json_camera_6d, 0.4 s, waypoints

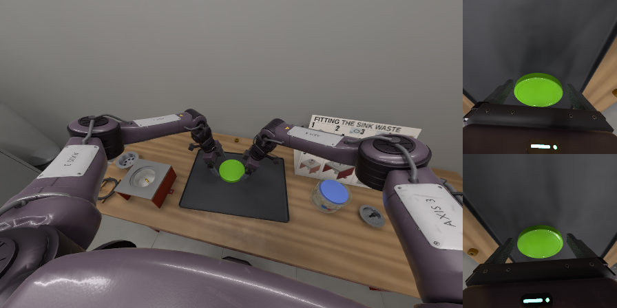R 65 68 749, -33 54 77, -22 75 -62, 110. L -55 53 779, 34 65 68, 22 -75 62, 110. Base. Camera 682, 0 -63 -77
{"right": {"position": [0.065, 0.068, 0.749], "rotation": [0.917, 0.377, 0.128, -0.223, 0.753, -0.619], "gripper": 0.110}, "left": {"position": [-0.055, 0.053, 0.779], "rotation": [-0.915, 0.055, 0.400, 0.224, -0.755, 0.617], "gripper": 0.110}, "base": [0.000, 0.000, 0.000]}

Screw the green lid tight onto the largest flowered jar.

{"right": {"position": [0.055, 0.072, 0.760], "rotation": [0.915, 0.380, 0.131, -0.224, 0.752, -0.620], "gripper": 0.110}, "left": {"position": [-0.055, 0.053, 0.778], "rotation": [-0.915, 0.054, 0.399, 0.225, -0.754, 0.617], "gripper": 0.110}, "base": [0.000, 0.000, 0.000]}
